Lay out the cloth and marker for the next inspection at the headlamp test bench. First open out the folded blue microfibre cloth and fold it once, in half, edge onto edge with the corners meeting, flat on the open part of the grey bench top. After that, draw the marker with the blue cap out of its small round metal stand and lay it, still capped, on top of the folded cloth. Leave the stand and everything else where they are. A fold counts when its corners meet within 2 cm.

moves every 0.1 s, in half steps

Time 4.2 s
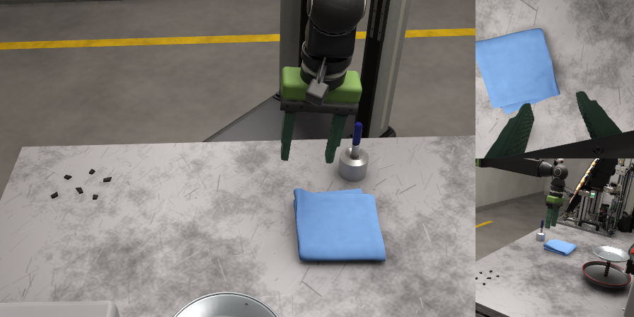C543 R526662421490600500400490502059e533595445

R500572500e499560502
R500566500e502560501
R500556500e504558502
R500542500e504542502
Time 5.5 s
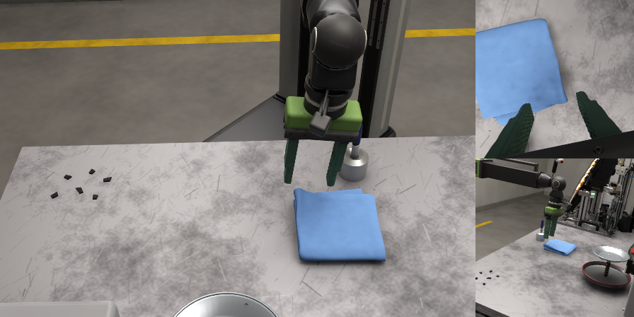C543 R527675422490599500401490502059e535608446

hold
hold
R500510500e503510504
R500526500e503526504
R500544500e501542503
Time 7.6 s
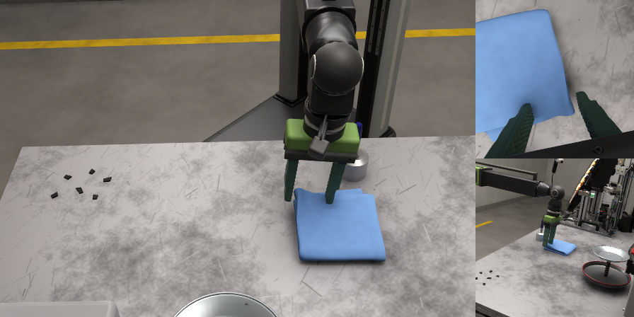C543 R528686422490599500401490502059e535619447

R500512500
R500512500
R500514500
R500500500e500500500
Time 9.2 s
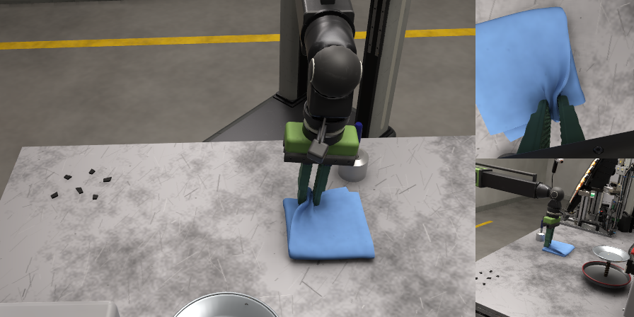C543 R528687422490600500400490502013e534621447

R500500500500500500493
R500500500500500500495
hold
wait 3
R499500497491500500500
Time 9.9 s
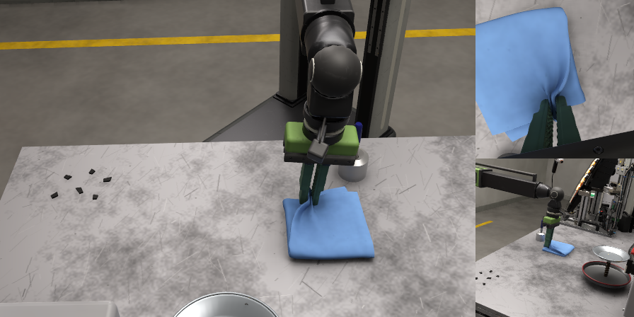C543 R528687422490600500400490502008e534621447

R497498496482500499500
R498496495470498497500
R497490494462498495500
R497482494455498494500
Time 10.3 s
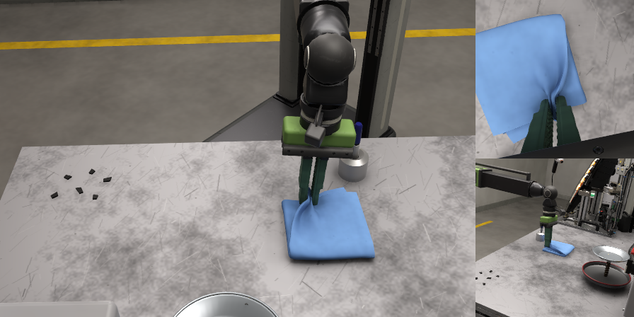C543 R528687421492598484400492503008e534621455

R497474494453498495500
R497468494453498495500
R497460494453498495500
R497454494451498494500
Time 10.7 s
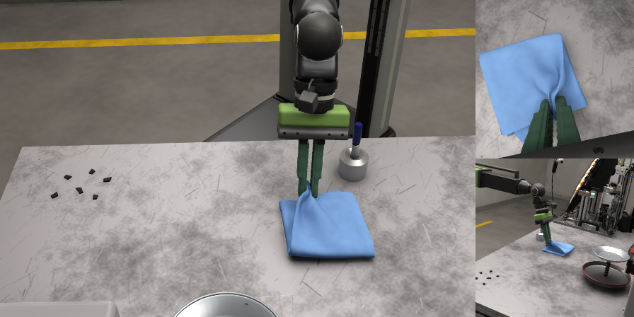C543 R527681420495591458400496503008e531621471

R497446494451498494500
R496440491453498495500
R495432488453498495500
R492426482452498496500
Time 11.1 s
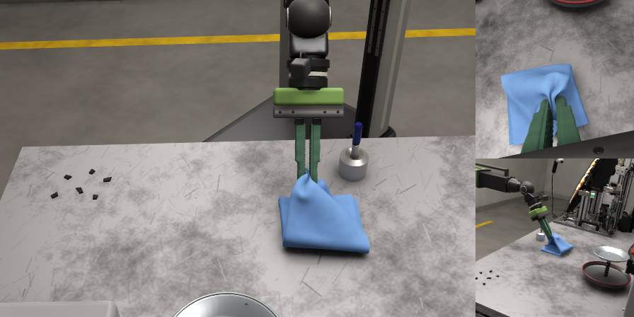C543 R526672418498577436400499502008e529621485

R491420479451498498500
R487416477452500501500
R488410475452500501500
R486406467452500501500
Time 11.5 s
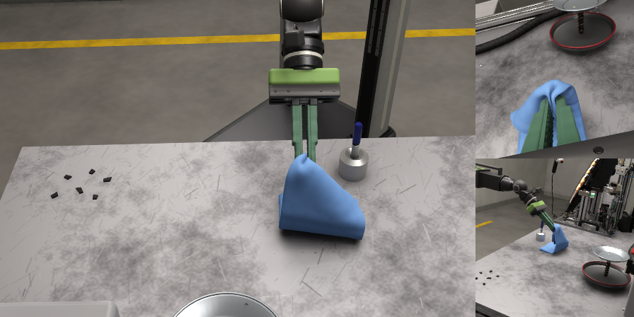C543 R525659415498557418400499502008e528621494

R482402458450500500500
R478398449450500500500
R474394443450500500500
R471392432450500500500
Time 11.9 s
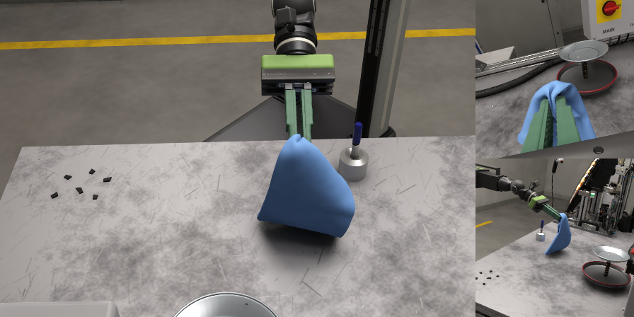C543 R521643406498534406400500502008e525621495

R466392424452500501500
R466406429459500500500
R470424443468502501500
R482450463479502500500
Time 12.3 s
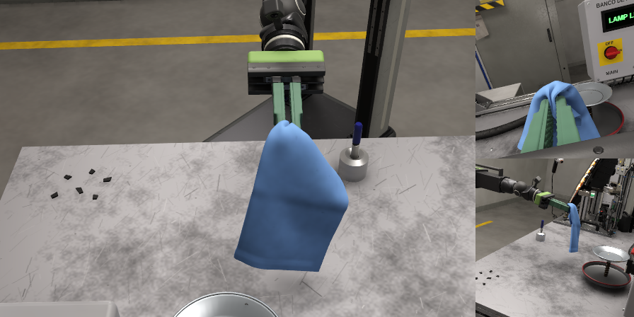C543 R517630397498514401400500502008e520621488

R490474481
hold
hold
hold
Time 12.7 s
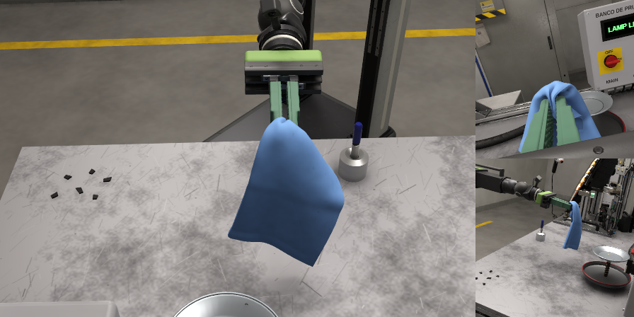C543 R515627394498510401400499502008e520621486

hold
hold
hold
hold
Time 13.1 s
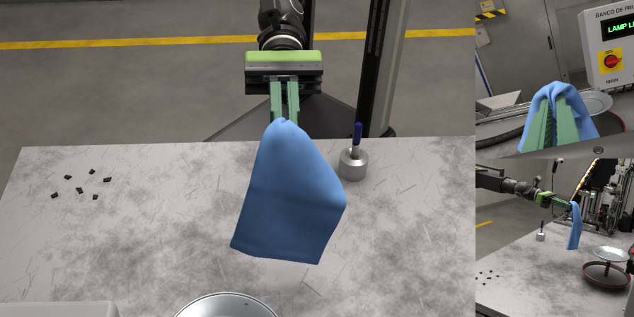C543 R515627394498510401400499502008e520621486

hold
hold
hold
hold
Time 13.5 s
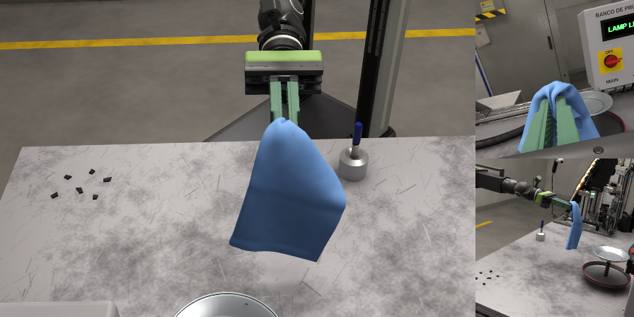C543 R515627394498510401400499502008e520621486

hold
hold
hold
hold
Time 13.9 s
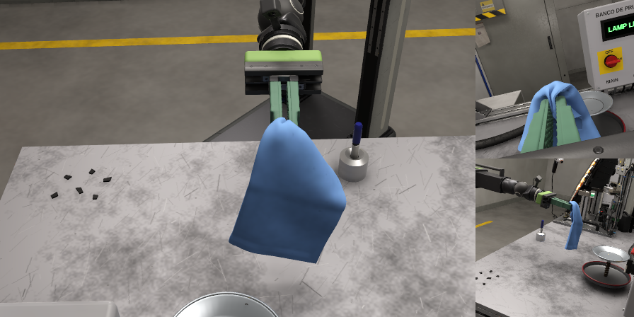C543 R515627394498510401400499502008e520621486

hold
hold
hold
hold
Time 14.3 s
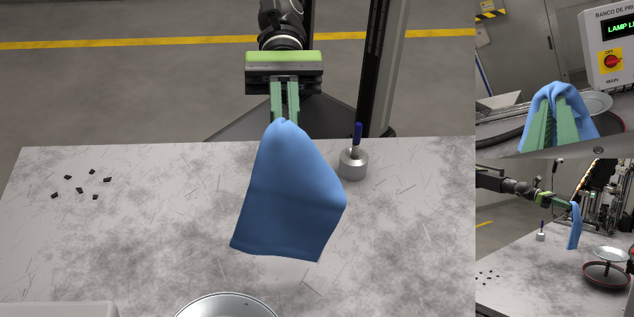C543 R515627394498510401400499502008e520621486

hold
hold
hold
hold
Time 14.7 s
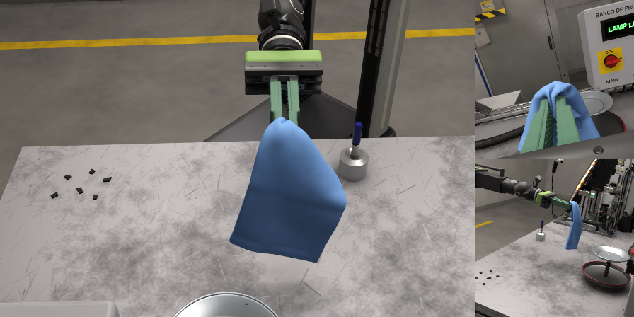C543 R515627394498510401400499502008e520621486

hold
hold
hold
hold
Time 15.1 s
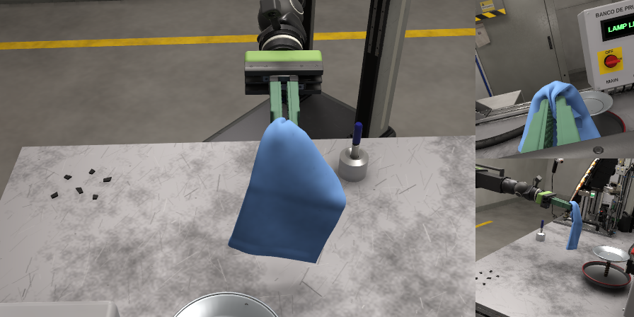C543 R515627394498510401400499502008e520621486

hold
hold
hold
hold
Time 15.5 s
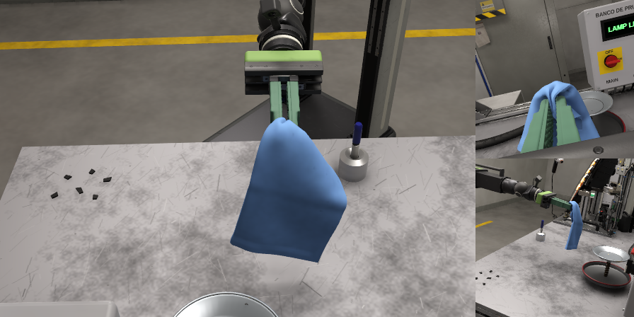C543 R515627394498510401400499502008e520621486

hold
hold
hold
R502516508507500499500
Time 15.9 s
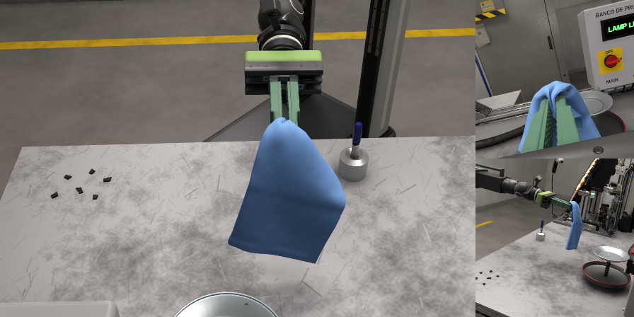C543 R515627394498510401400499502008e520621486

R507538517516500500500
R508562532528500499500
R506582544535500499500
R503592561541500500500
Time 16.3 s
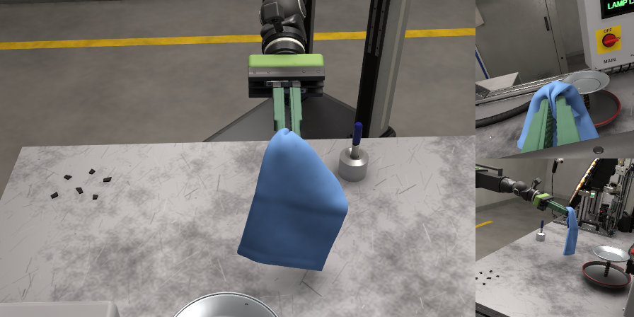C543 R517635398498521402400500502008e521621489

R499596572544502499500
R500598580544502499500
R499596581544502499500
R500592580544500499500
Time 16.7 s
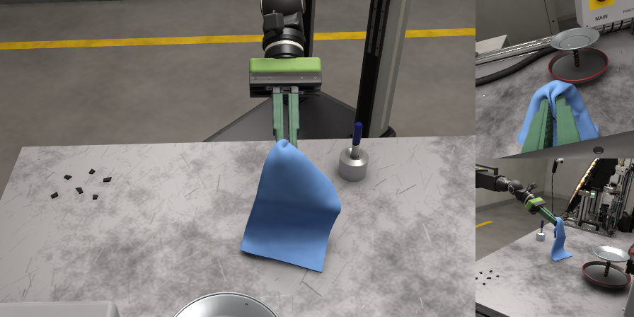C543 R517652412498546411400500502008e521621496

R498590574544500499500
R499586568546500500500
R499580564544500499500
R500568555538500501500
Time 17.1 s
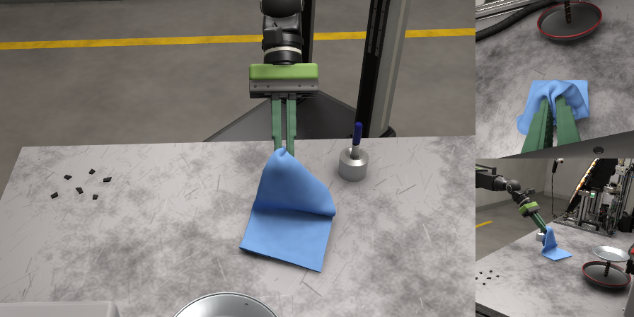C543 R517665423498566425400500502008e521621499

R501552544530500500500
R501532528519500499500
hold
R500508504504500500500
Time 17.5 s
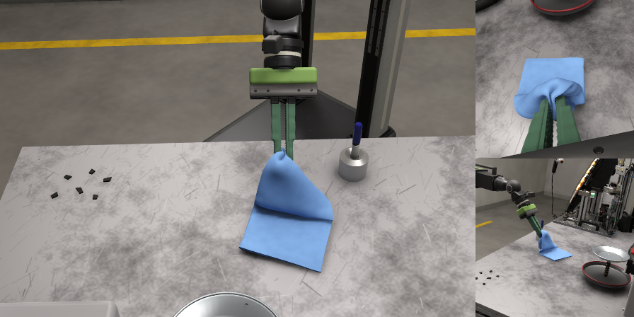C543 R517670428498573432400500502008e521621498

hold
hold
hold
hold
R495512504509500500500
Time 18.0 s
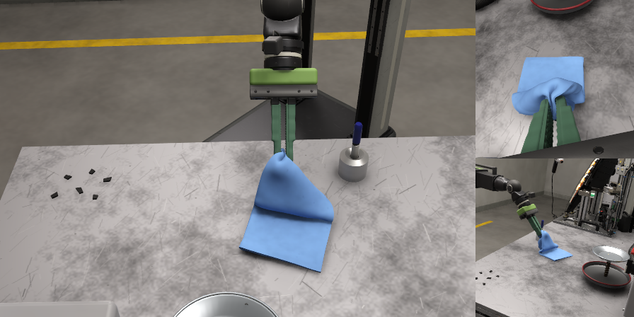C543 R517670428498574433400499502008e521621498

R490526510518500501500
R481542519528500499500
R471550528537500500500
R457554545542500498500
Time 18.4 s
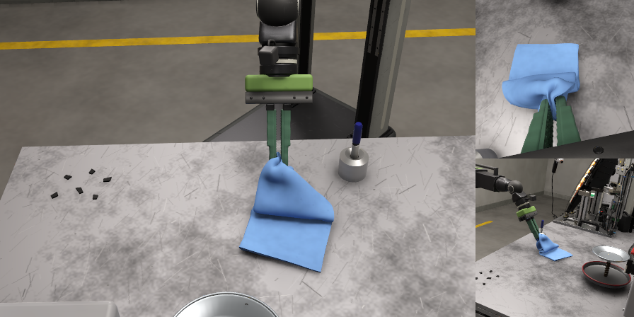C543 R515675431498582443400499502008e519621494

R445552559544500499500
R436546572546500500500
R433540577544500499500
R442530569539500499500
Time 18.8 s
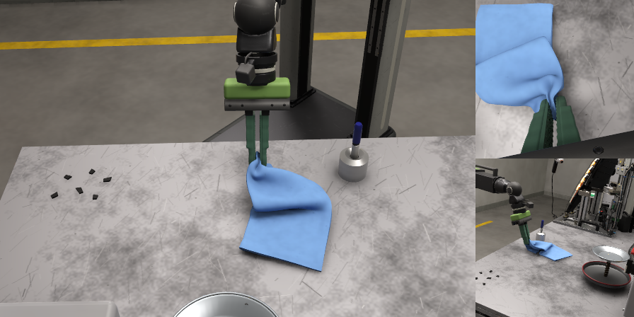C543 R505683441499593464400500502008e510621490

R454522555532500499500
R473512533
R486506517511500501500
hold
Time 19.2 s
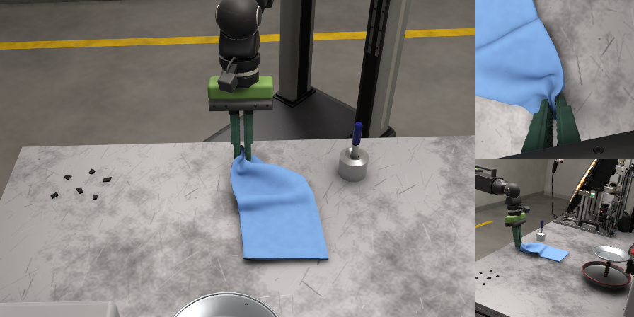C543 R500686448499597477400500502008e505621488

hold
hold
hold
hold
R502498496500496491500
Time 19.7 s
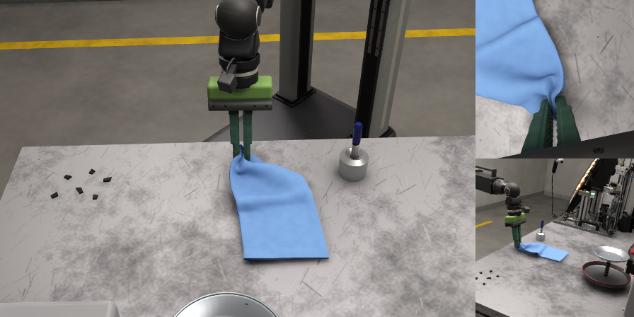C543 R499686448499597478400500502008e505621488

R505496496498494483500
R508492493497490471500
R512488491495486463500
R512480491494484456500
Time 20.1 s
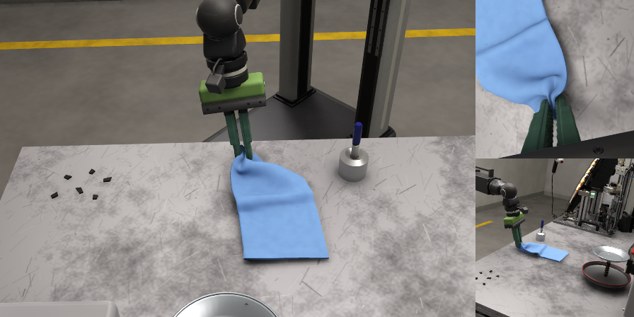C543 R501685447516596477401515496007e499620487

R513474489495482454500
R513468489495482454500
R517462489497480455500
R520458488499478456500
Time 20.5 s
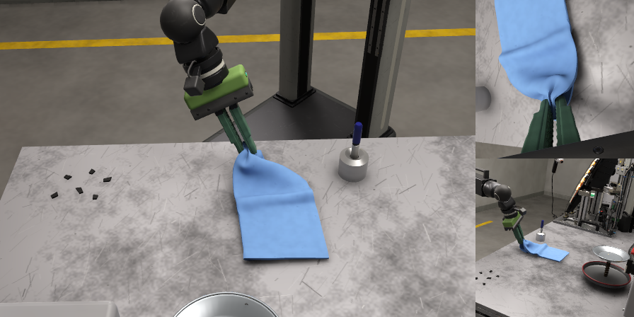C543 R503680446541588478409539486007e486621485

R523454487502476458500
R524448486504476459500
R523444487504476459500
R525438488500476459500
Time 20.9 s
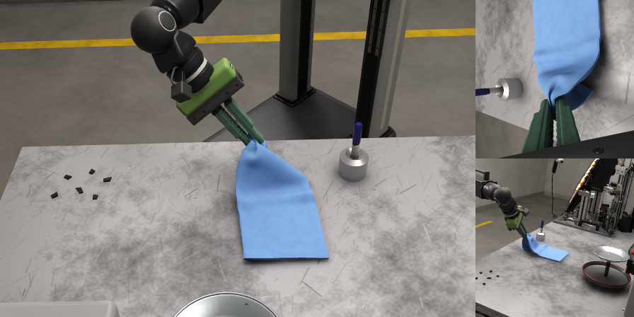C543 R507672443562577486423558475007e476620477

R526434489495476459500
R525438491492480464500
R520448493493484471500
R511466497494490481500
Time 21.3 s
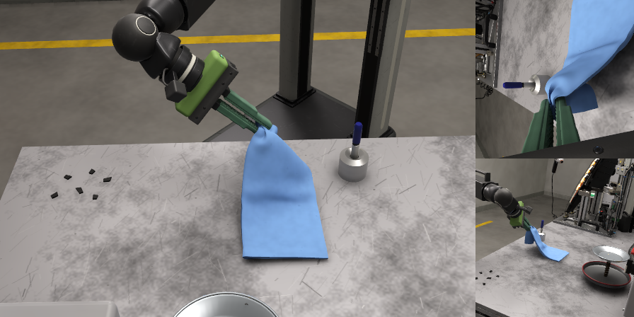C543 R511663442577564491438570466007e470620471

R505480498
hold
hold
hold
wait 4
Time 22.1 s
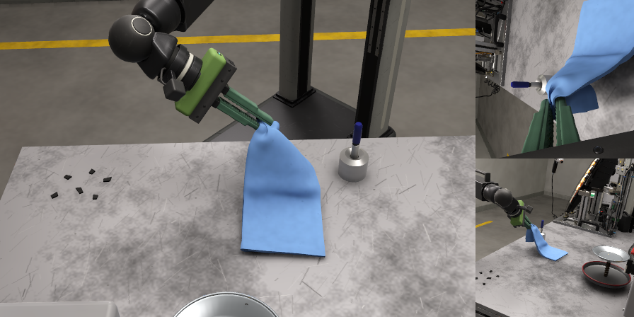C543 R511662442579561491440572464007e468620471

R511508506498498504500
R522520514497496510500
R532532524498494517500
R536542531496494523500
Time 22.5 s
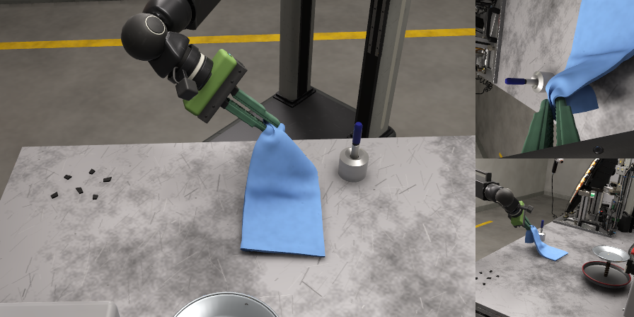C543 R515665444575566492436567462007e473621472

R533546532496494528500
R521546528497494530500
R493546517500494530500
R466544504502496530500
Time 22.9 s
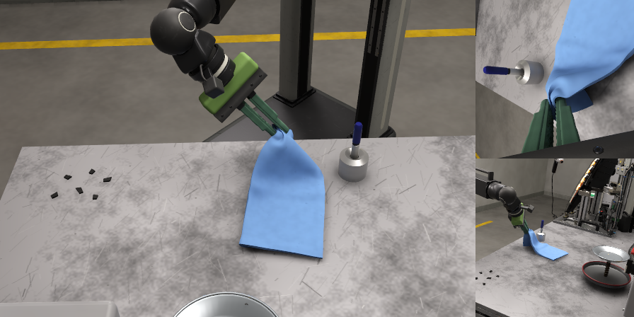C543 R517672448563577493428556460007e482621476

R443542492503500531500
R430540487504504530500
R431538485506506531500
R434536487506508531500
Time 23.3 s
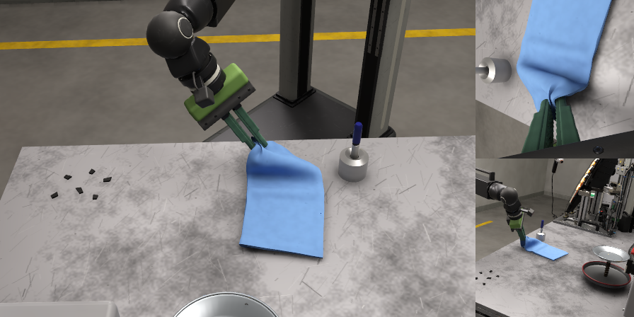C543 R508678447552585495420546462007e481621474

R444534490506510531500
R454530493506512531500
R458526493508512532500
R462524495507512529500
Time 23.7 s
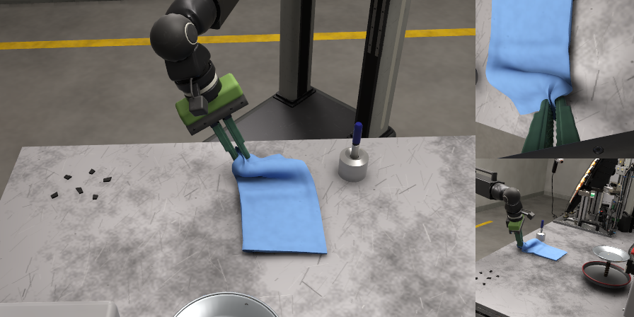C543 R499683445535594496410532469007e483621472

R468518496507510524500
R474514497505508521500
hold
R492504498
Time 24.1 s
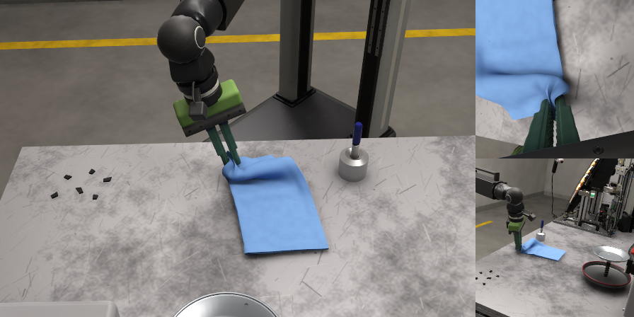C543 R495685445525597497406524474007e485621470

hold
hold
hold
R500500500499502502540
R500500500500502500540
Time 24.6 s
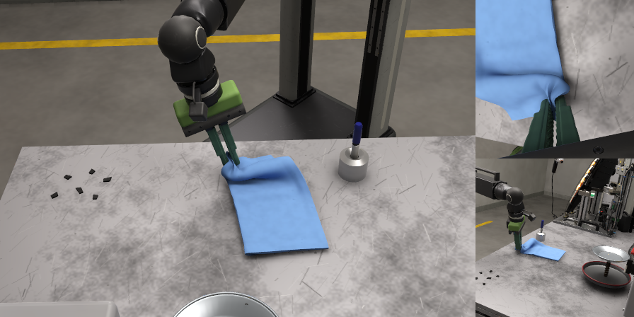C543 R495686445525597497406523474007e486621470

R500500500502500501539
hold
hold
hold
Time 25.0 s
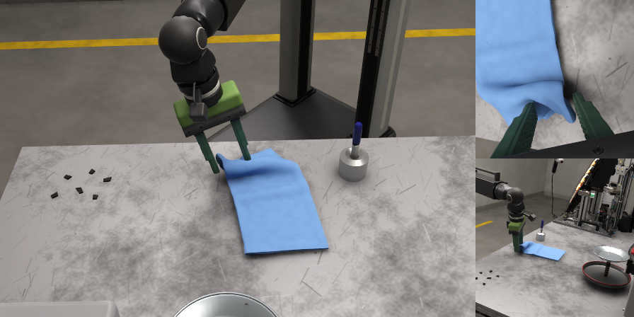C543 R495686445524597498406523474050e486621470

hold
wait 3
R499490502e500490504
R500474500e500474504
R500460500e501460503
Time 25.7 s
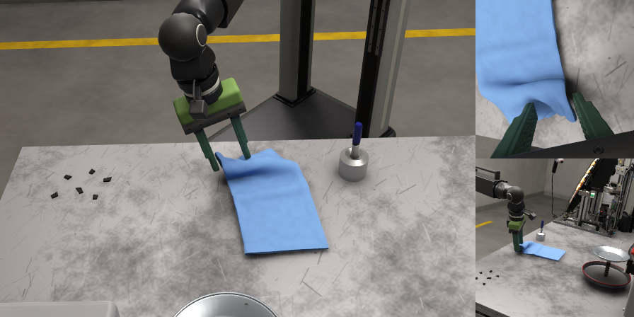C543 R495683445524597498406523474050e486619470

R500454500e501456503
R500464500e501464503
hold
hold
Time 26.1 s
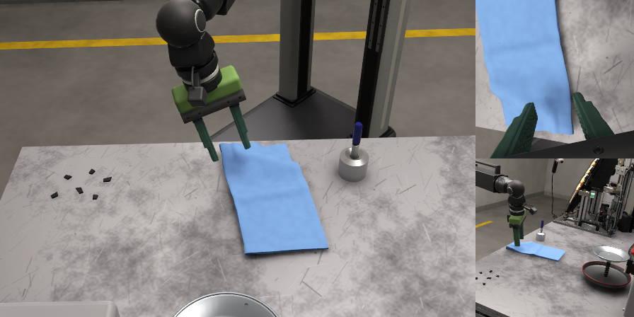C543 R495678445524597498406523474050e486613470

hold
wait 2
R513504484500502504516
R530506466500506512500
R551508444501508519500
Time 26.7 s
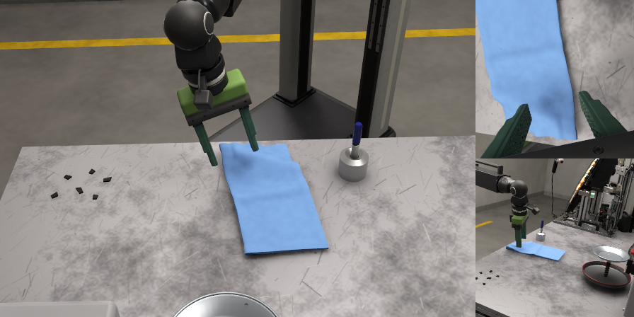C543 R497679442521598498405520476066e489613468

R564508428503510524500
R571508420503510527500
R574506419503512527500
R566504429504510523500
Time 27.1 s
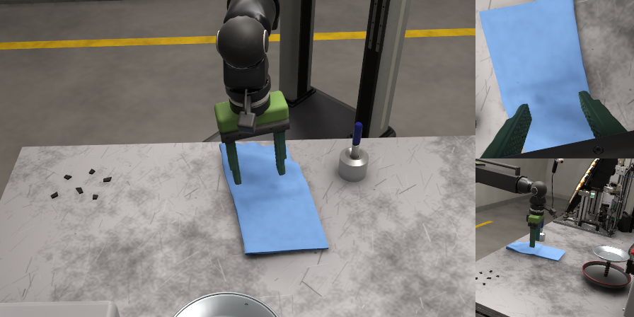C543 R508680429506600500402506482066e506613456

R551502444502508517500
R531500464500504512500
R517500482
hold
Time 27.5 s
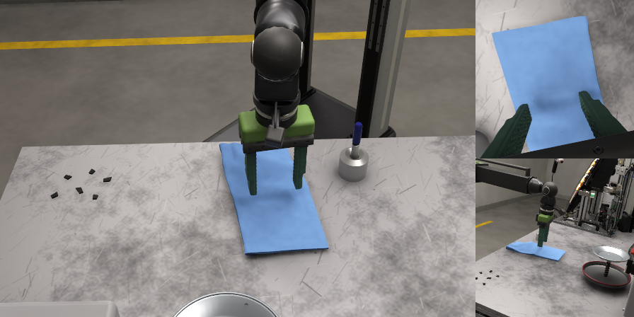C543 R514680423499600500401500484066e516613448

hold
hold
R500502500
R500510500e497510501
R500526500e497526501
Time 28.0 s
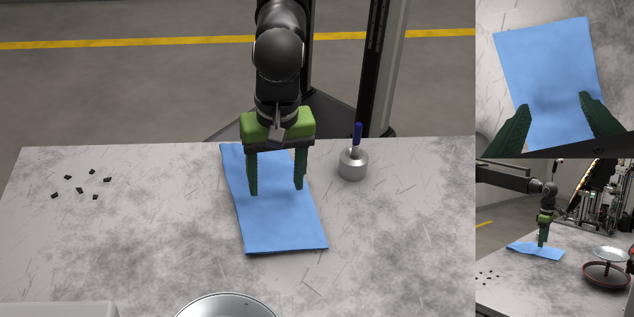C543 R514681423499600500401499484066e517613448

R500540500e498540499
R500546500e500546500
R500538500e500538500
hold
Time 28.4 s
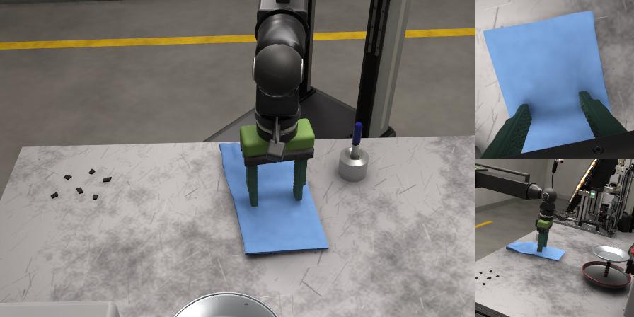C543 R514688423499600500401500484066e517620448

hold
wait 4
R500502500
R500506500
R500508500
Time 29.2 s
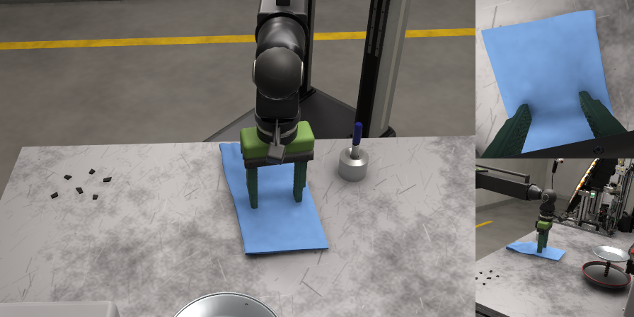C543 R514688423499600500401499484066e517621448

R500510500
R500510500
R500512500
R498512499
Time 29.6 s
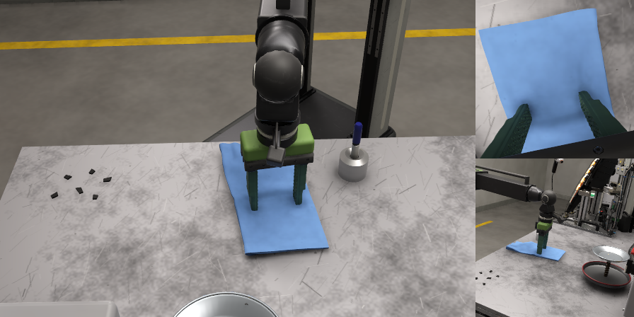C543 R514690423499600500401499484066e517623448

R500498500e500498500
hold
hold
hold
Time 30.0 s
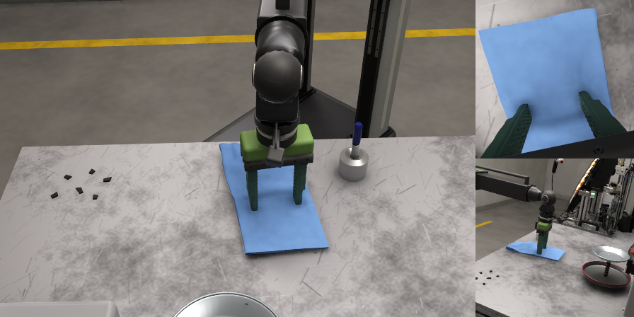C543 R514690423500600500401500484066e517623448

hold
R500500513500502500500
R499500531500506500500
R496500553500508500500
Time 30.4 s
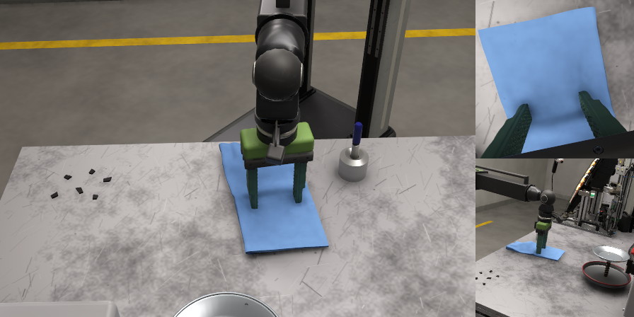C543 R514690425500600500401500486066e517623450

R496500566500510500500
R495500575500512500500
R495500579500514500500
R494500581503512499500
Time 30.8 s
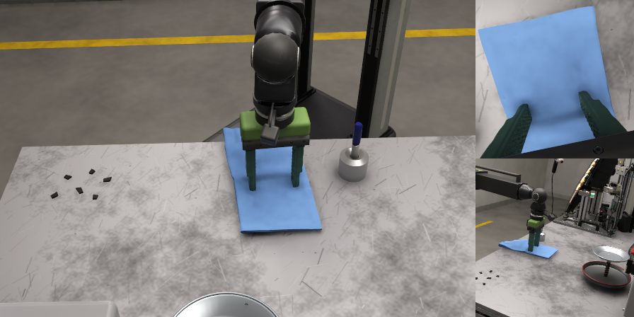C543 R513690436500600499400500492066e517623461

R494500581503510499500
R497500580503508499500
R499500581500508500500
R499500581
